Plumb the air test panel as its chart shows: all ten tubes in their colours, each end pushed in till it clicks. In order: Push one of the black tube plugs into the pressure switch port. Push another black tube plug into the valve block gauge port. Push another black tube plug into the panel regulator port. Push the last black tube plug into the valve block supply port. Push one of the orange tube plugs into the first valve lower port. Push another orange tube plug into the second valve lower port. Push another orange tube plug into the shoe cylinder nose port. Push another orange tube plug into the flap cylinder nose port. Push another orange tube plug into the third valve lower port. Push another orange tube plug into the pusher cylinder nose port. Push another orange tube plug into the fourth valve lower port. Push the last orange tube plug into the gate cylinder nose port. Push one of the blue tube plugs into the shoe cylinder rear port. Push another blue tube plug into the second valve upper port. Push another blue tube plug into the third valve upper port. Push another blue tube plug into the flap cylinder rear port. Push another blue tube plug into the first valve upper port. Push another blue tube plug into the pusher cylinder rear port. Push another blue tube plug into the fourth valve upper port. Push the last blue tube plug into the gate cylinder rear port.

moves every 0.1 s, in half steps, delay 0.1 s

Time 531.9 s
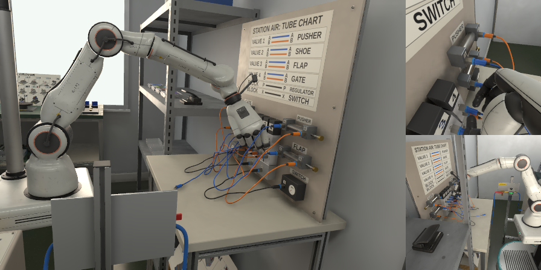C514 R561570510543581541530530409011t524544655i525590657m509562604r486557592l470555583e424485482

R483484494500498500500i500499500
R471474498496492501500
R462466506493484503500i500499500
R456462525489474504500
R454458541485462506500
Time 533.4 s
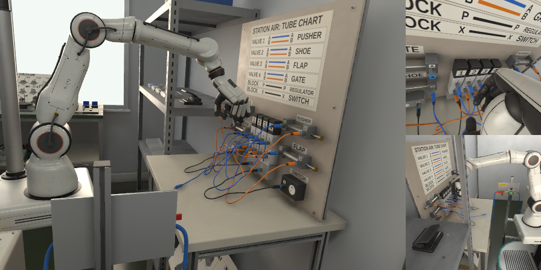C514 R531554534491597522593516468017t524540654i524594657m509562606r486557594l470555585e410480481

R471516485496456517500
R474520476498458516500
R473522469499458515500
R475524467502460516500
R477528462506460515500
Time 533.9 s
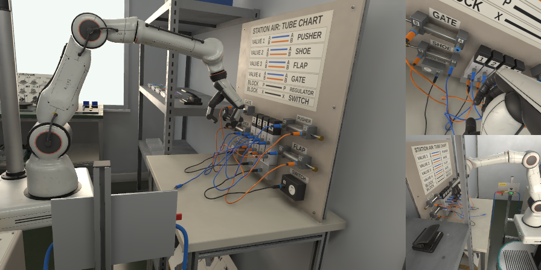C514 R521559528469595507595530512018t524539654i524594657m509562606r486557594l470555585e413480479

R479528461507460512500
R478528464509462512500
R476532466511460511500
R478534470511458506500
R476534475510454505500
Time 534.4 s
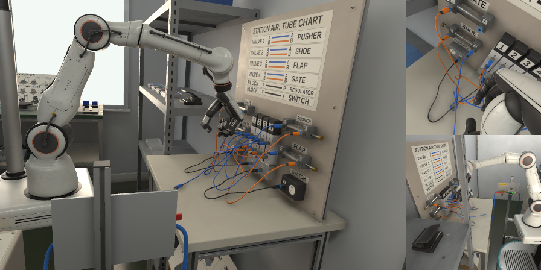C514 R514568519458591499579537549018t524539654i524594657m509562606r486557594l470555585e418482476

R473536480510452505500
R473540485508450503500
R471540485507446502500
R466542485507444502500
R466540483507444502500
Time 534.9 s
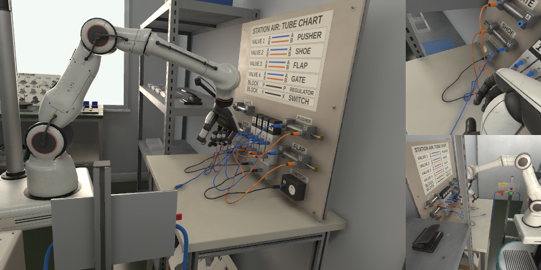C514 R507578513460590486544532584018t524539654i524594657m509562606r486557594l470555585e424485475

R468538482505446502500
R468536478506446504500
R467536474508444503500
R470532471510444503500
R468530467510446505500
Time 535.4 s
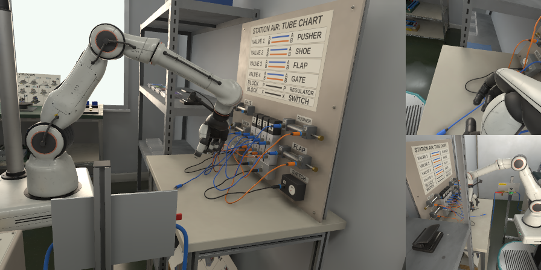C514 R499589507470592474495525597018t524539654i524594657m509562606r486557594l470555585e429488476

R469532465513446506500
R471532464515448507500
R471536464516448509500
R473540468516450509500
R477544473515460507500
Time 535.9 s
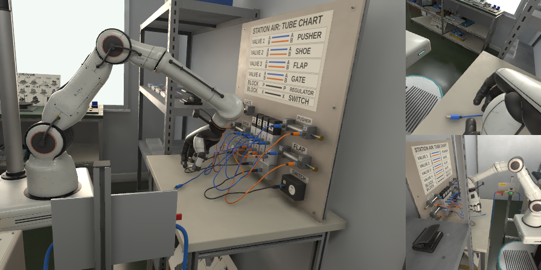C514 R492598498479595476447509584018t524539654i524594657m509562606r486557594l470555585e435492475

R481544479513470506500
R489538487506484504500
R493528494501492502500
R497512497
R497502499
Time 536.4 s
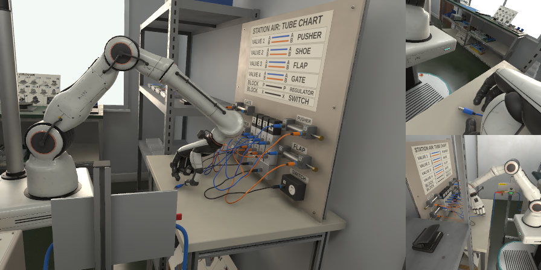C514 R489608495480596481431500572018t524539654i524594657m509562606r486557594l470555585e440495475

hold
hold
R497500499t500505500i501495500
R494502500t501507499i501496499m500500499r500500499l500501499
R492504501501502502500t500504500i500498500m499500500r500500501l500501500
R492504501t500500499i500498499r500501500
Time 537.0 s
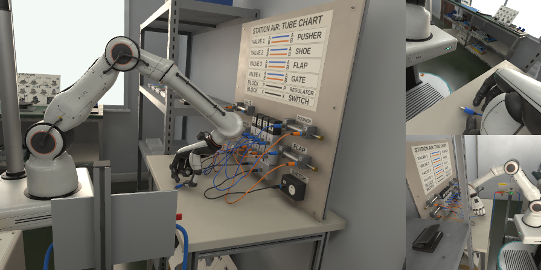C514 R488609495480596481431500572010t525544654i525591656m509562605r486557593l470556584e440495475

R491504499t500504498i501493497m500500497r500501497l501500498
R492502501t500499500i500498500m500500501r500499500l501499500
R494504500t500501500i500498500m500500501r500499500
R496506500t499498502i499502502r500500502l500500501
R497508499t500499501
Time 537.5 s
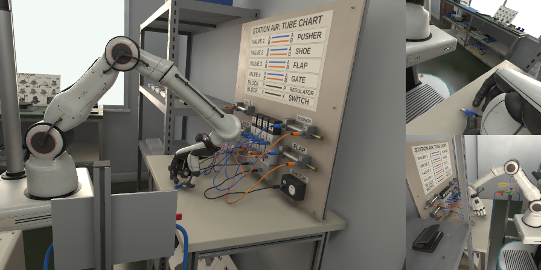C514 R486611495479596481432500573008t525545653i525588656m509561605r486557593l470555584e440495475

R498508501
R498508501
R497510499
R497498499
hold
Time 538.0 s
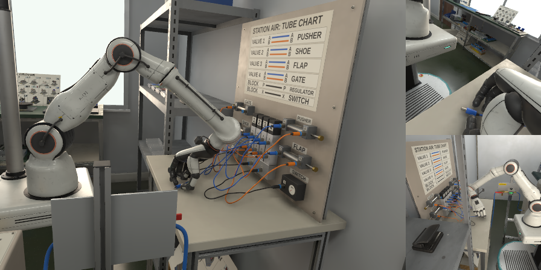C514 R486612495479596481432500573009t525544654i525589656m509561605r486557594l470556585e440495476

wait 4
Rt500501500
R499500498t500505500i501495500
hold
Ri500495500
Rt499502500i500495500
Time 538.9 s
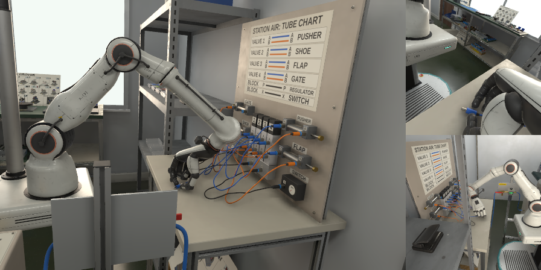C514 R486612495479596481432500573003t525549654i526584657m509561605r486557594l470556585e440495476

Rt499502500i500495500
Rt500503500i501495500
Rt500503500i500495500
Rt500499500i500499500
Rt501504498i501495497m500501498r500500498l500500498
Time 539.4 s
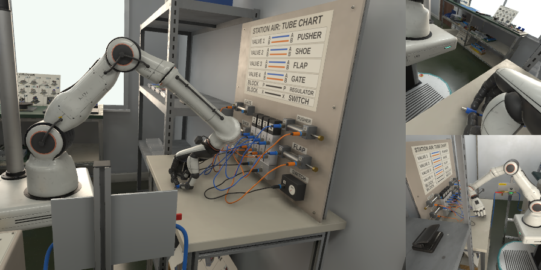C514 R486612495479596481432500573000t524551655i526579657m509561605r486557594l470556585e440495476

Rt501511495i502490494m500500496r500500496l501500496
Rt502515493i503486492m500500495r500500496l501501496
R497500499m500500495r500500496l501501496
Rt502512494i502488494m500500496r500500496l501501496
Rt501508497i500493497m500500496r500501496
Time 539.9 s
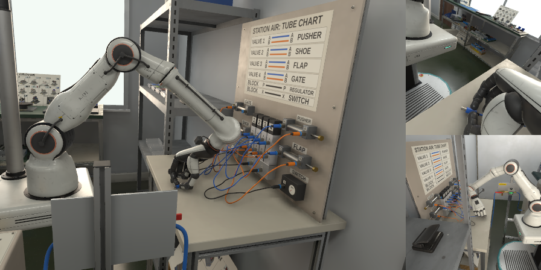C514 R486613495479596481432500573000t525552654i528577656m509562598r486557588l470557579e440495476

Rt501509496i500492496m500500496r500501496l500501497
Rt501511495i501490495m500500496r500501496l500501497
R500502500t501512494i502489494m500500496r499501496l500501497
Rt502514493i503487493m500501496r499501496l500501497
Rr500501497
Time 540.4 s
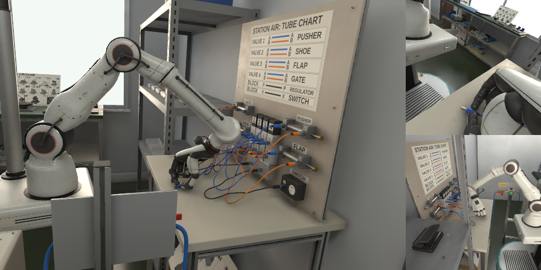C514 R486613495479596481432500573000t525553654i527578656m509562591r486558581l470558574e441496476

Rm500502498r500502498l500501499
hold
R497496499498500501500
R497486499
R501472502496506500500t501513494i500489494r499501499
